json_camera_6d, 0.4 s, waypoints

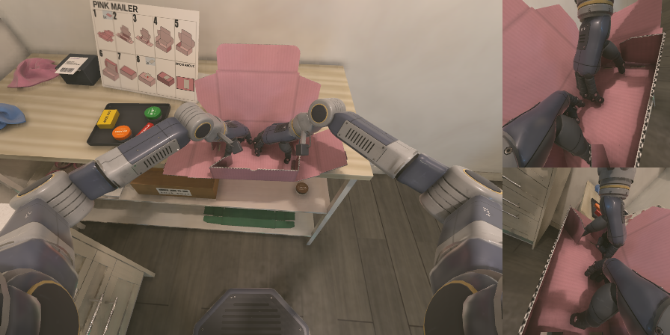R 66 -37 729, -1 56 83, -93 -30 19, 77, tips 15 0 124, 21 92 126, 4 92 125, -13 94 121, -28 95 107. L -39 -52 728, 2 56 83, -65 64 -41, 70, tips 14 13 123, 15 -101 125, 6 -44 74, -10 -40 66, -22 -39 60. Base. Head 0 55. Camera 595, 0 -57 -82
{"right": {"position": [0.066, -0.037, 0.729], "rotation": [-0.356, 0.771, -0.528, -0.934, -0.298, 0.195], "gripper": 0.077, "thumb": [0.015, 0.000, 0.124], "index": [0.021, 0.092, 0.126], "middle": [0.004, 0.092, 0.125], "ring": [-0.013, 0.094, 0.121], "little": [-0.028, 0.095, 0.107]}, "left": {"position": [-0.039, -0.052, 0.728], "rotation": [0.757, 0.535, -0.375, -0.653, 0.636, -0.412], "gripper": 0.070, "thumb": [0.014, 0.013, 0.123], "index": [0.015, -0.101, 0.125], "middle": [0.006, -0.044, 0.074], "ring": [-0.010, -0.040, 0.066], "little": [-0.022, -0.039, 0.060]}, "base": [0.000, 0.000, 0.000], "head": [0.003, 0.966]}

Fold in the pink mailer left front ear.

{"right": {"position": [0.069, -0.027, 0.739], "rotation": [-0.354, 0.769, -0.533, -0.935, -0.289, 0.205], "gripper": 0.076, "thumb": [0.015, 0.002, 0.125], "index": [0.021, 0.093, 0.125], "middle": [0.004, 0.093, 0.125], "ring": [-0.013, 0.094, 0.121], "little": [-0.028, 0.095, 0.107]}, "left": {"position": [-0.026, -0.037, 0.725], "rotation": [0.805, 0.487, -0.340, -0.594, 0.663, -0.455], "gripper": 0.070, "thumb": [0.015, 0.012, 0.123], "index": [0.016, -0.106, 0.123], "middle": [0.006, -0.044, 0.074], "ring": [-0.010, -0.040, 0.066], "little": [-0.022, -0.039, 0.060]}, "base": [0.000, 0.000, 0.000], "head": [0.003, 0.966]}
